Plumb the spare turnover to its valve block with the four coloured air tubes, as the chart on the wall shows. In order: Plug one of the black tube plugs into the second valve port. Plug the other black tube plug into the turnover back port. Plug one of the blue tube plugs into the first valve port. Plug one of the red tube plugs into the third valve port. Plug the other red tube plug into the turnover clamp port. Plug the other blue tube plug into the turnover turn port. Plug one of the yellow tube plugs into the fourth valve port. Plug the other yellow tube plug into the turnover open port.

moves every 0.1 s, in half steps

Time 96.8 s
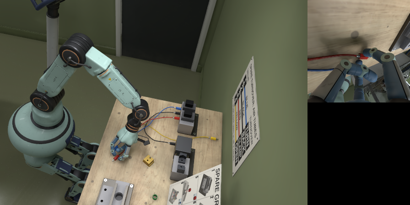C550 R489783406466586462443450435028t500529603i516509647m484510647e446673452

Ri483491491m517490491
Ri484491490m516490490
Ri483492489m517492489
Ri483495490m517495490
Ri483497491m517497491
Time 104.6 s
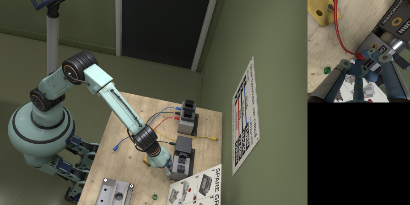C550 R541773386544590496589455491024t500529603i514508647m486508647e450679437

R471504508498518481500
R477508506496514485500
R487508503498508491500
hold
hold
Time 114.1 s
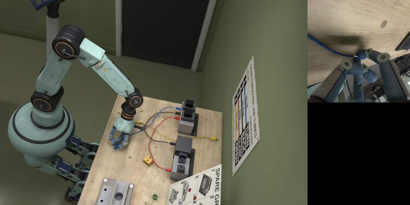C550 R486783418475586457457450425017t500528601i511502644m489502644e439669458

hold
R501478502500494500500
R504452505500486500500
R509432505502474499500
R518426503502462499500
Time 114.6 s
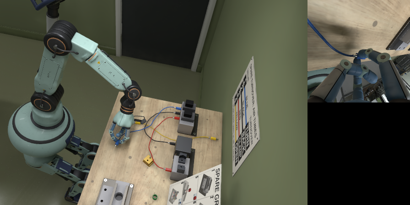C550 R488772419482587454468451419017t500528600i511501644m489502644e431666460

R530438499502450499500
R541460493503442500500
R548476489501438502500
R550484488500440500500
R550490488502438499500
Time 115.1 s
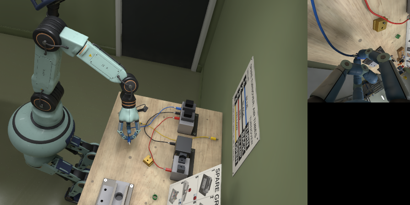C550 R500763417508588453515452413017t500528600i511501644m489502644e422663461

R551494487503438500500
R551496487503438500500
R553498486503438500500
R553500486501438502500
R554500484501438502500
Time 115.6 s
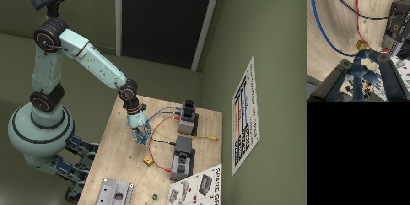C550 R515763414530590467561456435017t500528600i511501644m489502644e424664460

R556500483501438502500
R557500482500436500500
R563502483500436500500
R564504484501440502500
R554506487501458502500
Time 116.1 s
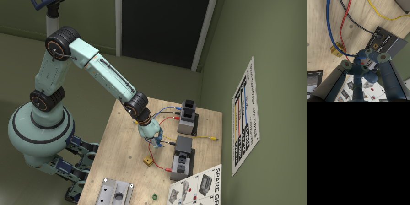C550 R532763410541591489587458475017t500528600i511501644m489502644e435668454

R541506490500476500500
R520504496500490500500
hold
R500498500499498498500
hold
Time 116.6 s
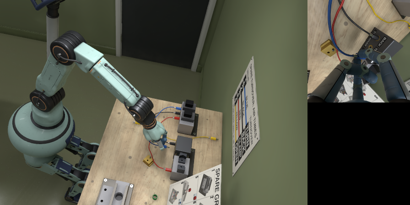C550 R536764409542590492589457482017t500528600i511501644m489502644e439670451

hold
R502510506500502500500
R507520512500506500500
R512528511500506500500
R513530507500506500500
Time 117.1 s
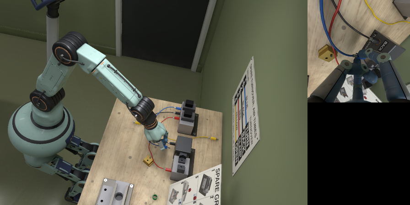C550 R537768411541590490588457479017t500528600i511501644m489502644e441671451

R515528506502506499500
R515524506502506499500
R513518503500506500500
R510510500
R510504500499502498500
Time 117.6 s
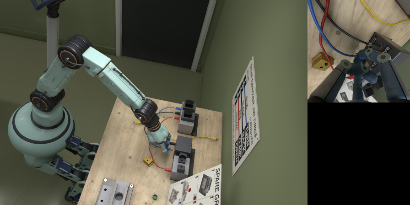C550 R541773412541590488587457475017t500528600i511501644m489502644e446673450

R512500498
R512500498
R513500497
R513500497
R512500498
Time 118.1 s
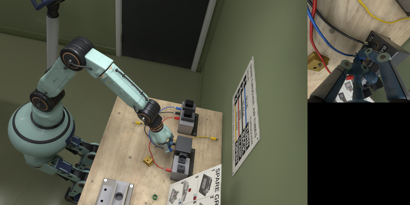C550 R544773411541590488587457475017t500528600i511500644m489501643e448675449

hold
R504500499
hold
hold
R510500497
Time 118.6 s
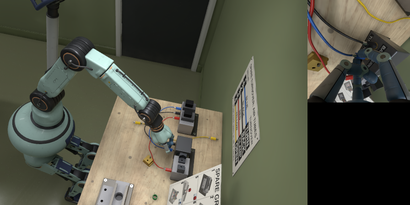C550 R545773411541590488587457475017t500528600i511499643m489500643e448675449

R519500495
R522500495
R517500496500500500500
hold
R506500498
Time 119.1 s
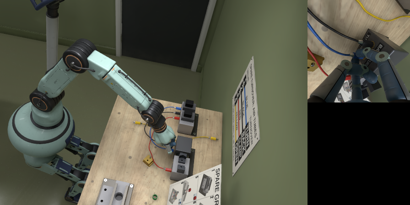C550 R547773410541591488587457475018t500528600i510495642m489497642e450676448

R500500500
R496500501
hold
hold
hold
Rt500500502i509505500m492505499
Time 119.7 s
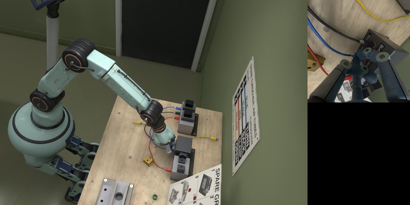C550 R546773410541590488587457475017t500528600i511497642m489499643e450676449

Ri508505499
Ri508505499m492505499
Rt500500498i506505502m495504502
Ri499505504m501503504
Ri495503503m506502503
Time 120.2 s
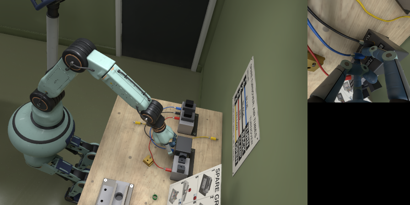C550 R546773410541590488587457475028t500528600i518506644m482506644e450676449

Ri495502503m505501503
Rt500500501m503501502
Ri498501501
Rt500500502
Rm501500500
hold
R498500501
R484502503498494491500
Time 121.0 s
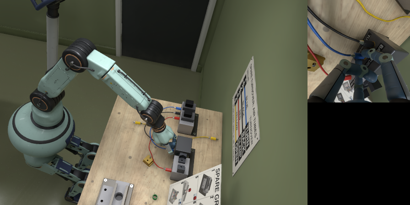C550 R546773410541590488587457475023t500528602i514507646m487507647e449676449

R473504504497488484500
R468504505496488483500
R474506503496492485500
R486506499
R496504498
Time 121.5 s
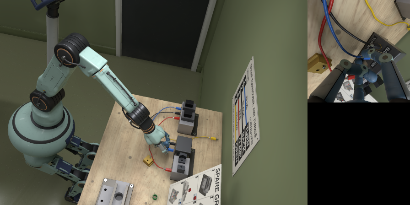C550 R540774411553584489582446483023t500528602i513507646m487508647e443672450

hold
hold
hold
hold
Ri490495498m508495499
Ri487493495m513493495
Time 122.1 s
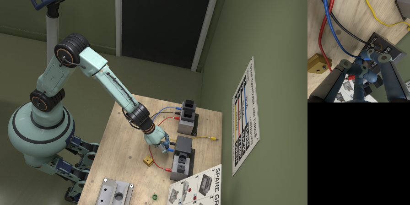C550 R540774411553584489582446483018t500528602i510505646m490506647e443672450

hold
Ri484492490m515492490
hold
Rm515494491
Rt500500498i485495491
Rm515496492
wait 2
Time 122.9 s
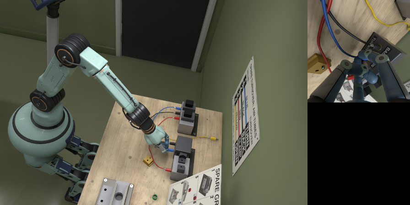C550 R541774411553584489582446483015t500528600i508502645m491502646e443672450

R512498498
R525494496
R532492495
R532494495t500500502i486502494m514503494
R529496495i487506496m513507497
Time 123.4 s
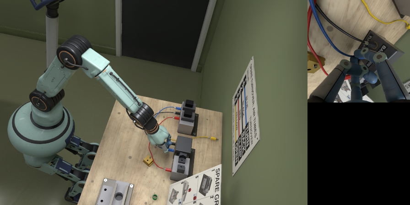C550 R545773411553584490583446483018t500528601i508492641m491492642e446673449

R523498494i488509498m512510498
Rt500500499i485506495m515507496
R515498496t500500498
R504502499
R491504502
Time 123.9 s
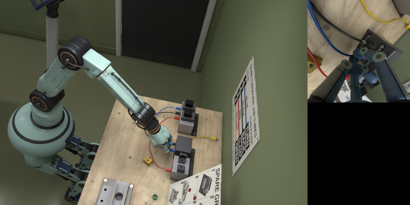C550 R545773410553584490583446483019t500528600i508491641m491491642e446674449

R484506503
R483506504
R488504502t500500501
Rt500500502i484497491m515497492
Ri484495490
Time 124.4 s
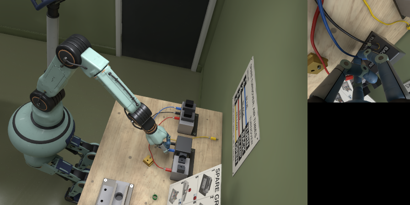C550 R543774411553584489582446483014t500528601i508501645m491501646e444672450

Rm515495491
Rt500500498i503503499m497503499
Ri508505500m492505500
Ri508505499m492505499
Ri508504499m492505499
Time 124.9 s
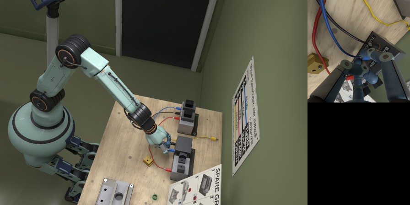C550 R542774411553584489582446483024t500528600i515505644m485505645e444672450

Rt500500501i505505502m495504501
Ri502504503m499503502
Rt500500502i500503503m501502502
Rm502501501
Ri499500500
Ri499500500
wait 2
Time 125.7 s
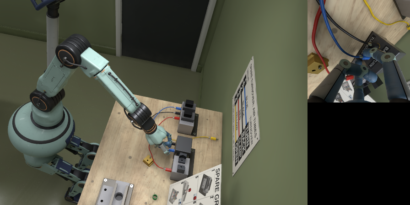C550 R542774411553584489582446483029t500528602i517510647m483509646e444672450

hold
R488476504500512500500
R479454509500524500500m500501500
R474452519500536500500
R476464522501544502500
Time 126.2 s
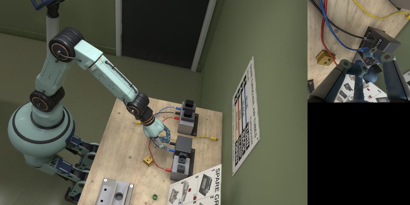C550 R538766414550584479577446467029t500528602i517509647m483510646e438669454

R480472524501548502500
R480478526501554502500
R483484529501558502500
R484490534500564500500
R485494538502570499500
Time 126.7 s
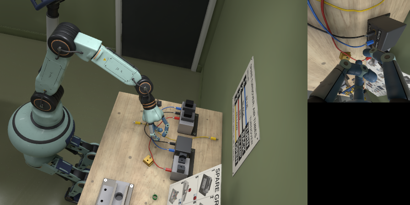C550 R532761421532585457550447432029t500528602i517510647m483510646e435667459

R485496538503572500500
R485498538501572502500
R485500538501574502500
R484502541503574500500
R486504540503572500500
